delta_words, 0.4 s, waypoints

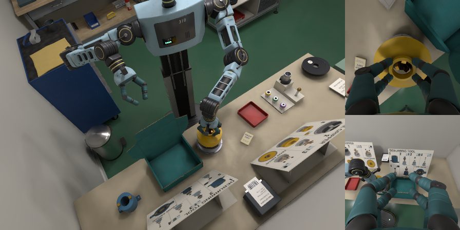R -221 629 488, 46 64 -62, -81 1 -59, 25, tips 19 -20 131, 19 21 131, -19 21 131, -19 -20 131. L 51 981 515, 0 100 0, -96 0 27, 36, tips 20 25 129, 19 -26 130, -19 -27 131, -19 28 131. Base. Camera 1138, -12 84 54, 99 15 0

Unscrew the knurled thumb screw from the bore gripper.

R right 55 down 29 away 17 tipaway 10 cw 13 tipleft 2 open 1t500500500i500501500m500500500r500500500 L right 24 up 74 away 16 ccw 1 close 15t499466483i501551463m501553462r501447462 B500500500
